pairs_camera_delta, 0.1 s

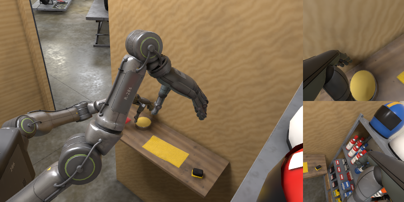R 79 29 733, -6 81 59, 99 -1 11, 114, tips 18 -13 147, 25 124 148, 5 125 149, -15 125 145, -33 123 122. L -48 94 1553, -6 81 59, -63 43 -65, 114, tips 18 24 140, 25 -132 144, 4 -133 144, -15 -134 140, -34 -131 117. Camera 1081, 6 -81 -59

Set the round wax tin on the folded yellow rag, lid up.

R: position x=+0 y=+0 z=+0 | L: position x=-1 y=+8 z=+6 thumb thumb_x=+0 thumb_y=-11 thumb_z=+4 index index_x=+0 index_y=+5 index_z=+2 middle middle_x=+0 middle_y=+2 middle_z=+1 ring ring_x=+0 ring_y=+0 ring_z=+0 little little_x=+0 little_y=+0 little_z=+0
